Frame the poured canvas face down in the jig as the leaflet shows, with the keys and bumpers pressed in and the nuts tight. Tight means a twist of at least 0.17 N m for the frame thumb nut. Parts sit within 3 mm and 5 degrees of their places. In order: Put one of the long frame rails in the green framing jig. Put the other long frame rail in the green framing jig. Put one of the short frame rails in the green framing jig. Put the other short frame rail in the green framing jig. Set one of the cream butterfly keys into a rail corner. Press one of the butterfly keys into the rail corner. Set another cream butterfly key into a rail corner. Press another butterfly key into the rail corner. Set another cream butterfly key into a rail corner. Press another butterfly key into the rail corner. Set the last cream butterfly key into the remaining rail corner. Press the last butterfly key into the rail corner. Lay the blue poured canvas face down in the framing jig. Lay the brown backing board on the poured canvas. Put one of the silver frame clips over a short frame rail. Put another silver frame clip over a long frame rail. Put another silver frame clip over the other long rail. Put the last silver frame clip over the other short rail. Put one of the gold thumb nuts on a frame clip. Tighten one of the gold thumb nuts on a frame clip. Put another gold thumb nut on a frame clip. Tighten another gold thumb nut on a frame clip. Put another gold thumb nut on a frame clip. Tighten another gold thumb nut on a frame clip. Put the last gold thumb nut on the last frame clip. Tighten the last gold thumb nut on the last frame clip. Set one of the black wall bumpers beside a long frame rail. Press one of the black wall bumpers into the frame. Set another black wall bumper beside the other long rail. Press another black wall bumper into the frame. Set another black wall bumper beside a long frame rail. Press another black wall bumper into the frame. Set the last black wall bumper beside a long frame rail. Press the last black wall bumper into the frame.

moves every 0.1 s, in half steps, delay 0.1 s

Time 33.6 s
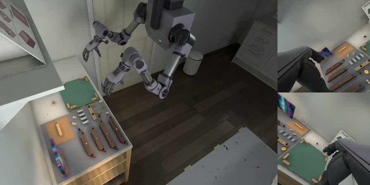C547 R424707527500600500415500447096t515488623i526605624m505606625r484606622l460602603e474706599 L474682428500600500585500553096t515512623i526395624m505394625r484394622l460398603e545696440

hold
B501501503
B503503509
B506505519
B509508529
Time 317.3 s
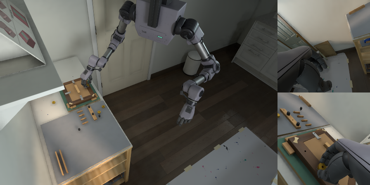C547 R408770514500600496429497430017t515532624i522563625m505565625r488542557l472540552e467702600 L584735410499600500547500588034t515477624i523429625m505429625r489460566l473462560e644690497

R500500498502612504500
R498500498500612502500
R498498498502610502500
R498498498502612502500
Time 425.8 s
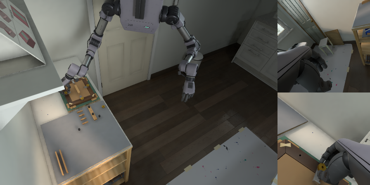C547 R368770489499600497411498455017t514530624i522563625m505563625r488542556l472540551e419706579 L597735461499600500514500599034t515477624i523429625m505429625r489460566l473462560e624690564

R498498498502614502500
R498498498504612502500
R500498498504600502500t502507498i500497499m500496498
R500496498502528502500t501503500i500499500m500499500
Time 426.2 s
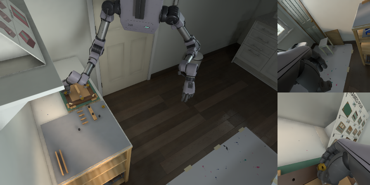C547 R368770489497600500406498535017t514530624i522562625m505563625r488542556l472540551e427708557 L597735461499600500514500599034t515477624i523429625m505429625r489460566l473462560e624690564

R502496500502444502500t500499500i500501500m500501500
R502496504502402500500
R500496502500390500500t499499500i500501500m500501500
R500496500498390500500t499499500i500501500m500501500
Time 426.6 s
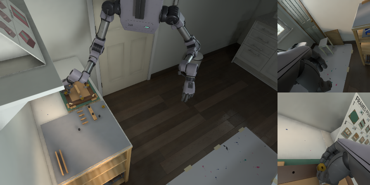C547 R368769489497600500400497496021t515528624i522564625m505564625r488542556l472540551e427709562 L597735461499600500514500599034t515477624i523429625m505429625r489460566l473462560e624690564

R500498502500388500500t500498500i500503500m500503500
R500498502500392500500
R498496502498394498500t500498500i500503500m500503500r500499504l500499503
R498498502498402498500i500502500r500498506l500499504
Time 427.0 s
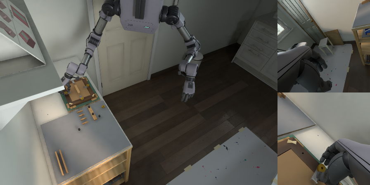C547 R369769489498600498435497424025t514527624i522566625m505567625r488542556l472540551e416704581 L597735461499600500514500599034t515477624i523429625m505429625r489460566l473462560e625690564

R496498500498412498500i500502500r500498507l500499505
R498500500500416498500t501499500r500499505l500499504
R496500502500420498500r500500504l500499504
R498500500500420498500
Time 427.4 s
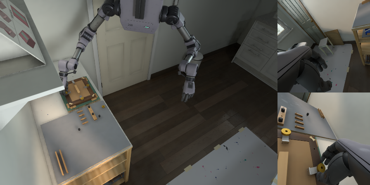C547 R368769489499600497487497401028t515526624i522569625m505568625r489540563l473539557e402695585 L597735461499600500514500599034t515477624i523429625m505429625r489460566l473462560e624690564

R498500498500416498500t500502500i500498500m500498500
R498500498500410498500t500504500i500496500m500496500
R498500498500412498500
R502496498500444496500t500503500i500496500m500496500
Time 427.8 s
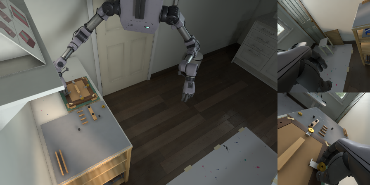C547 R368770490501600498554498416023t515528624i522566625m505566625r489540566l473538559e395690572 L597735461499600500514500599034t515477624i523429625m505429625r489460566l473462560e624690564

R504498498500480496500t500503500i500501500m500496500
Rt500499500i500501500m500496500
Rm500496500
Rt501504500i500498500m500499500
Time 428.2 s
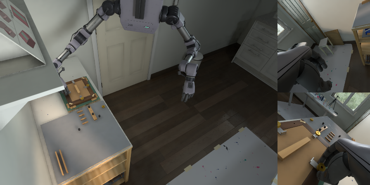C547 R368769489503600497567496426021t515528624i522566625m505562625r489540566l473538559e395689563 L597735461499600500514500599034t515477624i523429625m505429625r489460566l473462560e624690564

Rt501510498i500495499m500499499r500500498l500500498
R498500502502526500500t501514497i500494499m500497498r500500497
R500502504502566502500t501511497r500500497l500500498
R503502506500586502500i500495499m500495498r500500497l500500498
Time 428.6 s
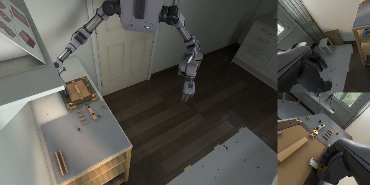C547 R368770489502600498556497417017t514531624i522564625m505562625r489540563l473538557e395689566 L597735461499600500514500599034t515477624i523429625m505429625r489460566l473462560e624690564

R504500504498588500500i499493498m500494498r500500497l500500498
R504500502498582500500r500500497l500500498
R504502500498580500500r500501497l500500498
R504502500498580500500t502510498r500501497l500501498
